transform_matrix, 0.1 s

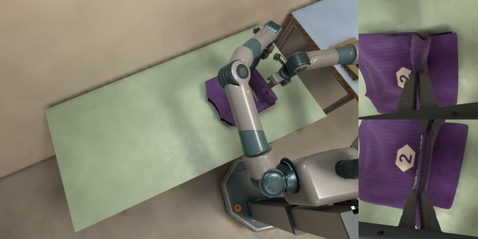R 529 36 175, 5 20 -98, 30 -94 -17, 8. L 662 79 175, -14 13 -98, 30 -94 -17, 7. Base. Camera 80 564 1234, 33 -3 -94, -19 -98 -3
right matrix: 0.952 0.301 0.048 0.529 0.287 -0.938 0.195 0.036 0.104 -0.172 -0.980 0.175; gripper: 0.008
left matrix: 0.942 0.303 -0.143 0.662 0.322 -0.938 0.132 0.079 -0.095 -0.170 -0.981 0.175; gripper: 0.007
base: 0.000 0.000 0.000

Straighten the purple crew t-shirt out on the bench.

right matrix: 0.952 0.304 0.043 0.519 0.289 -0.933 0.212 0.069 0.104 -0.190 -0.976 0.209
left matrix: 0.941 0.301 -0.155 0.652 0.323 -0.935 0.146 0.112 -0.101 -0.187 -0.977 0.210; gripper: 0.008
